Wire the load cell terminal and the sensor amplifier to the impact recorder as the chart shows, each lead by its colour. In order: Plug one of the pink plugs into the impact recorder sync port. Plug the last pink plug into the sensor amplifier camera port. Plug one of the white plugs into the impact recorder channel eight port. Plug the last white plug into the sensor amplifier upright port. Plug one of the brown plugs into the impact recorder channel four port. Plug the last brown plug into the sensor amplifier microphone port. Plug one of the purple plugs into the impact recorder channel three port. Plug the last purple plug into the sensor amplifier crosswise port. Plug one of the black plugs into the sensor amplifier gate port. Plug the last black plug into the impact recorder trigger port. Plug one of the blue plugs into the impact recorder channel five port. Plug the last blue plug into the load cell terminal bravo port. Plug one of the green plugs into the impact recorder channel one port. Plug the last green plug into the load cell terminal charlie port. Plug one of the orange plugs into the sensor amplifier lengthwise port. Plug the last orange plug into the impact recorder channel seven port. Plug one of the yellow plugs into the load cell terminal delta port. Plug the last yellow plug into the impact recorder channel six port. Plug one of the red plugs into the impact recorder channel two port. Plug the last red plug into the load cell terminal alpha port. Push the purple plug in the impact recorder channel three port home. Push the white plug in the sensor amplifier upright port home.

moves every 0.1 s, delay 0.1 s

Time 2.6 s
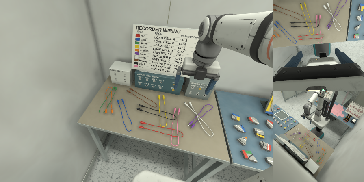C544 R555591345500600499596500473110e544514254 E515544

hold
B497500501
B488500505
B477500511
B468499517
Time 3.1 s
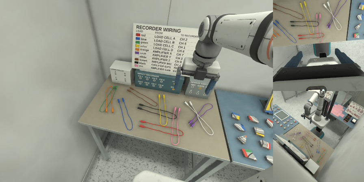C545 R555591345500600499596500473110e544514254 E515544

B461499523
B456499526
R499500500 B455499528
B457499529
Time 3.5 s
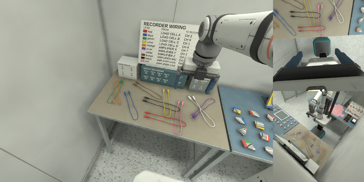C544 R555590345500600499596500473110e544514255 E515544

B463499526
B472499523
B483498517
R501501502 B494498511
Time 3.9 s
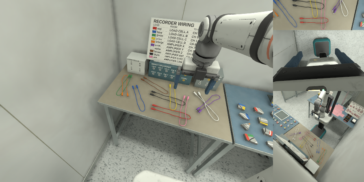C544 R555590345500600500596500473110e545514255 E515544

B504497511
B513497521
B522497534
B531498550
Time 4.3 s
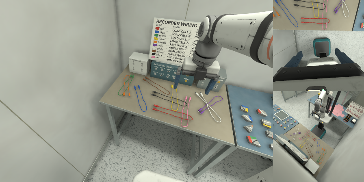C544 R555590345500600500596500473110e545514255 E515544

B538499566
R499500501 B543501579
B547502589
R499500500 B549504594
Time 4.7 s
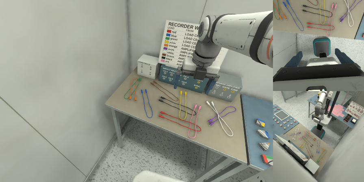C544 R555590345500600499596500473110e544514255 E515544

B549506597
B548507596
B545510589
B540511577
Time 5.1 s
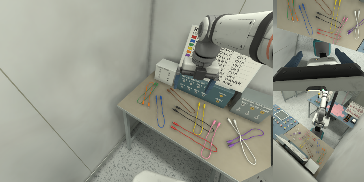C544 R555591345500600499596500473110e544514254 E515544

B531510561
B524513536
B514515513
R501500500
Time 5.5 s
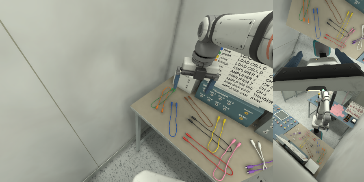C545 R555591345500600499596500473110e544514254 E515544

hold
hold
hold
hold
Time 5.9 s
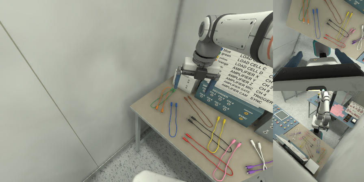C544 R555591345500600499596500473110e544514254 E515544

hold
hold
hold
B500500500
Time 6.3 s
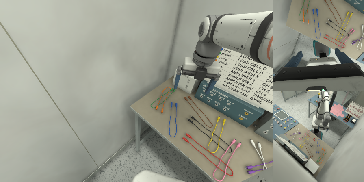C544 R555591345500600499596500473110e544514254 E515544

R500503500
R500507499e500507500
R500512501e500514499
R500516501e500519499
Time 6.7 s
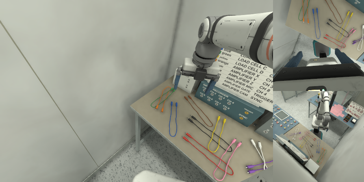C544 R555591345500600499596500473110e544514254 E515544

R500520499e500520500
R500524499e500521500
R500526500e500521501
R500523500e500521501
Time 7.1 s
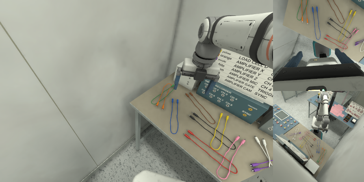C544 R555592345500600499596500473110e544514255 E515544

R500520500e500521500
R500521500e500521500
R500521500e500521500
R500521500e500521500
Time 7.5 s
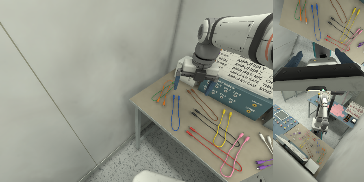C544 R555592345500600499596500473110e544514255 E515544

R500521500e500521500
R500520500e500521500
R500520500e500521500
R500521500e500521500
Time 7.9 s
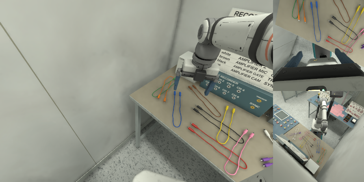C544 R555592345500600499596500473110e544514255 E515544

R500520500e500521500
R500520500e500521500
R500520500e500521500
R500522500e500521500
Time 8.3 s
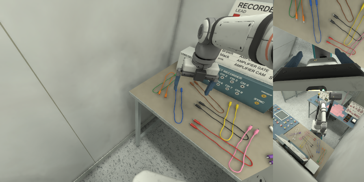C544 R555592345500600499596500473110e544514255 E515544

R500521500e500521500
R500521500e500521500
R500520500e500521500
R500521500e500521500
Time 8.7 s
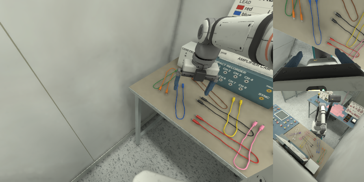C544 R555592345500600499596500473110e544514255 E515544

R500520500e500521500
R500519500e500521499
R500516500e500521499
R500511500e500517499
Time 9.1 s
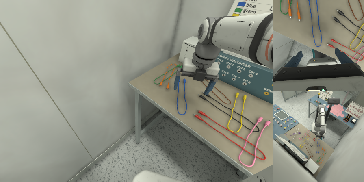C544 R555591345500600499596500473110e544514255 E515544

R500506500e500509499
hold
hold
E499500
E485503
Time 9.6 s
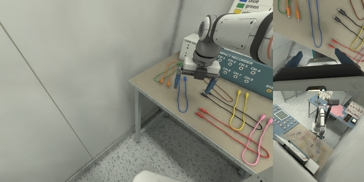C544 R555590345500600499596500473110e544514255 E515544

E459508
E429514
E412517
E417516
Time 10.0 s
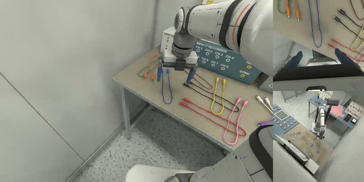C547 R526590356500600500600500497110e537513265 E501547

E444511
hold
hold
hold
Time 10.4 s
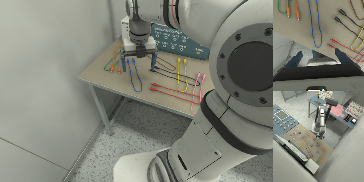C549 R502589359500600500599500516110e530513273 E490549

hold
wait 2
R508500497501502500460
R517500494501504500460
R530503494502507500460
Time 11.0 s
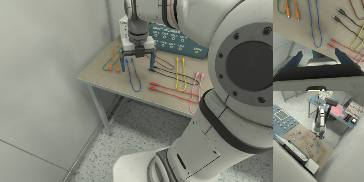C549 R504589358500600500599500514103e531512270 E490549

R541508496504510500460
R550511496505513500460
R555513495505515500460
R557514496505516500460
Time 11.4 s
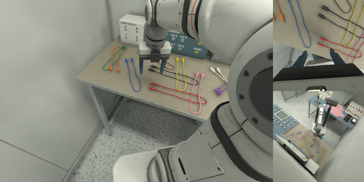C549 R522593356500600506600500498067e531513262 E490549

R558514496505517499460
R558514495505516498464
R556515496505514498500
R548519501504511498500
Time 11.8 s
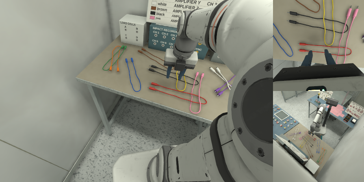C549 R547599354502599513597501474031e527513259 E490549

R537523507503508498500
R523521510
R511515509
R503508506
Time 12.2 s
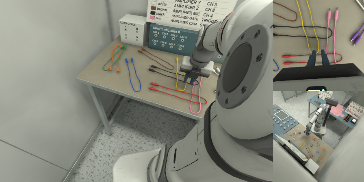C549 R560608356505599516594501465017e529513267 E490549

hold
R500500500
hold
R500501500500501499500
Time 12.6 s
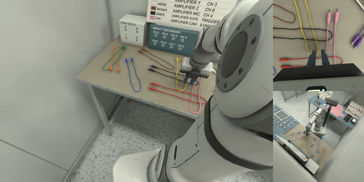C549 R561609357506599516594500465017e529513268 E490549

R500507502500504500500
R500513504500507500500
R500517504500506500500
R499517501500504500500
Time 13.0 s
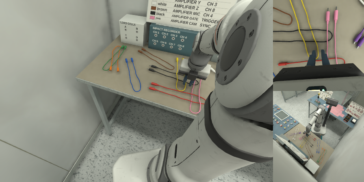C549 R561614358507599516591500458017e530513271 E490549

R500513500
R500509501
R500505500
hold
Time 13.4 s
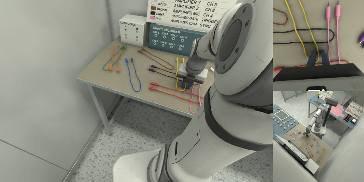C549 R561618359508598516590500457017e531513274 E490549

R500502500500500500483
hold
hold
hold
hold
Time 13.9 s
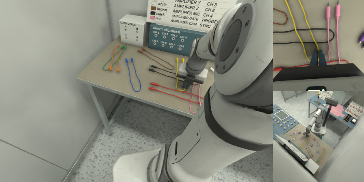C549 R561618359508598516590500457003e531513274 E490549

hold
R501494500
R501484501
R501469503500502500500
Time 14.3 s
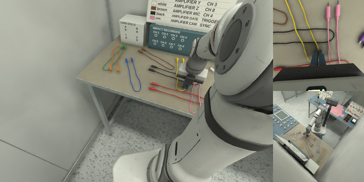C549 R561616358508598516590500457003e530512272 E490549

R501459508500503500500
R503450513500505500500
R504443518500507500500
R505440520500508500500
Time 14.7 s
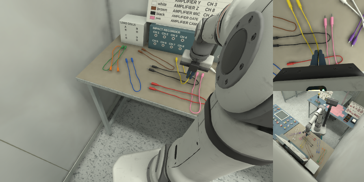C549 R562597363509598515587500451003e530513269 E490549

R505440520500508500500
R505440518500510500500
R504439516500511500500
R504438514500513500500
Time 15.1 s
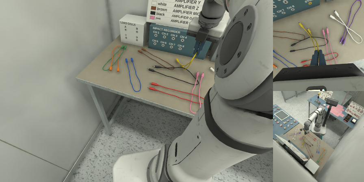C549 R564570371511599514580500439003e531513275 E490549

R504438511500515500500
R503439509500516500500
R502440508500516500500
R502447507500514500500
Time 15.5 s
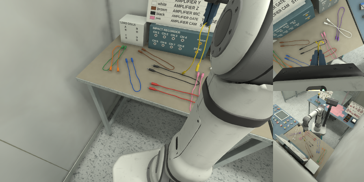C549 R566543376513599511564500423002e534514286 E490549

R502457505500512500500
R502470503500509500500
R501481503500505500500
R501491502500503500500
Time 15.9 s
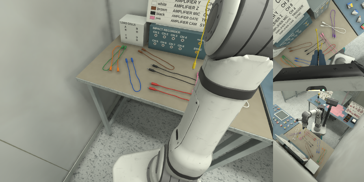C549 R566526378515598509551500414002e537516296 E490549

hold
hold
hold
hold
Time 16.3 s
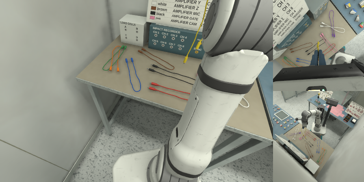C549 R566524378515599509549500413002e537516297 E490549

hold
hold
hold
hold
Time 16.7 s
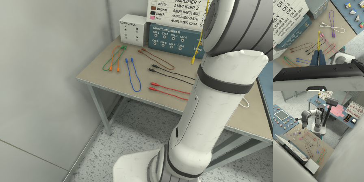C549 R566524378515598509549500413002e537516297 E490549

hold
hold
hold
hold
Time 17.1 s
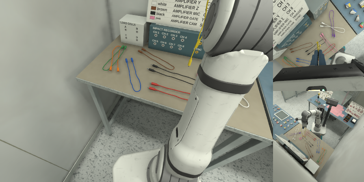C549 R566524378515599509549500413002e537516297 E490549

hold
R492501498500502500500
R483504496500506500500
R471506493500510500500
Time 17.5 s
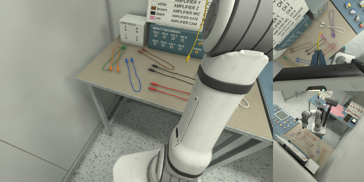C549 R564525378515599508547500412002e536515295 E490549

R462509491500513500500
R451511489500516500500
R444513487500519501500
R441514486500521501500
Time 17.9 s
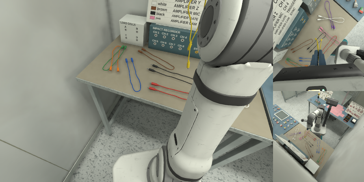C549 R546529374517598505527500404002e531514287 E490549

R440515486500521501500
R439515486500521501500
R439514486500521501500
R439514486499521502500
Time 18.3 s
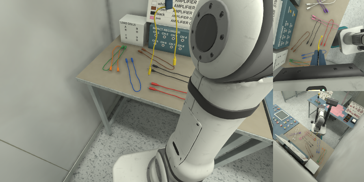C549 R520536368519598500495501400002e527513284 E490549

R440516487499520502500
R441521492500518501500
R443526498500514501500
R448534506499508501500
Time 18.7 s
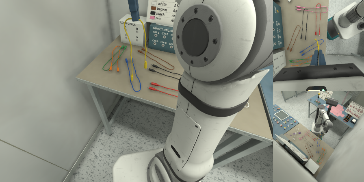C549 R494544364517598495467501405002e522514288 E490549

R452540512499504501500
R455543516
R457544518
R458545518
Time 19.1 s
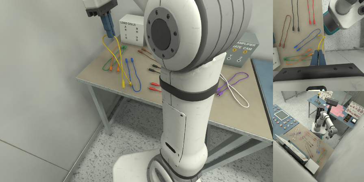C549 R473561369517598493462500408002e513517298 E490549

R458546517
R459546517
R460547517
R461548517
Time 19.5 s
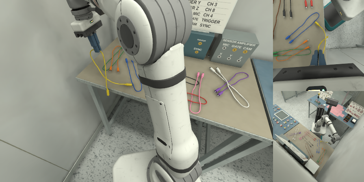C549 R455581376517598493462500408002e501524308 E490549

R462548516
R464548515
R467547513
R476542510
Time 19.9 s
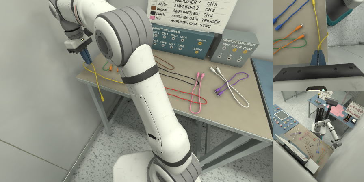C549 R439603383517598493462500407002e489534318 E490549

R485536507
R491527504
R494519502501500501514
R498509501
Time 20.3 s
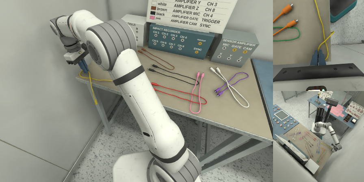C549 R433617385516598493462500407002e484539322 E490549

R500502500500500500500
hold
hold
hold
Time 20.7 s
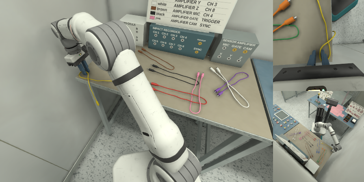C549 R432618386516599494462500407016e484540322 E490549

R500501499
R501494498
R503485497
R508474496
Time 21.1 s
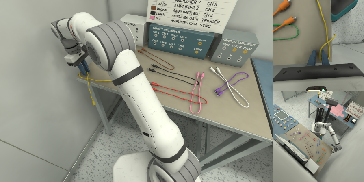C549 R433616385516598493462500407016e485538321 E490549

R513469495
R513473495
R510482496
R505492498
